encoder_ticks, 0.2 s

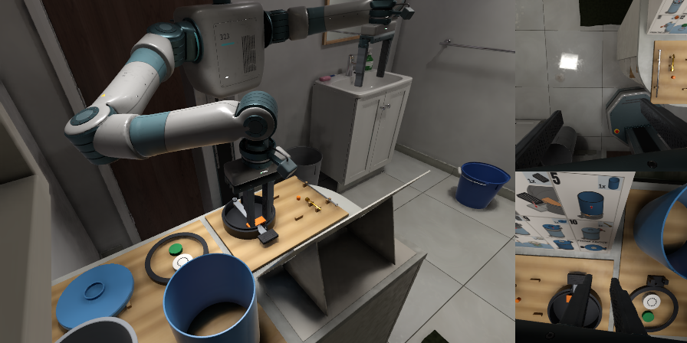R joints 68 50 -64 98 -99 103 57, 601 -339 209, -8 2 -100, -22 -97 0, 30. L joints 97 53 -78 121 -77 103 -110, 495 269 378, 0 0 -100, 1 -100 0, 128. Torso joints 801. Base. Camera 968 -635 655, -64 53 -56, 66 75 -5
2818,2616,1322,3159,918,3215,2695,30,3154,2655,1158,3430,1171,3217,799,128,801,0,0,2048

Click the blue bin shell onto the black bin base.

2925,2626,1293,3038,937,3233,2618,30,3154,2656,1158,3430,1171,3217,799,128,801,0,0,2048
